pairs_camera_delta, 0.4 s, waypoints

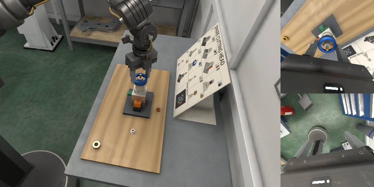R -374 356 214, -5 66 75, -35 69 -63, 110. L 0 -66 770, -4 66 75, 85 -37 37, 58. Camera 719, 5 -66 -75

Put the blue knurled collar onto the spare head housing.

R: position x=+0 y=+0 z=+0 | L: position x=+0 y=+15 z=+17 grip=-5
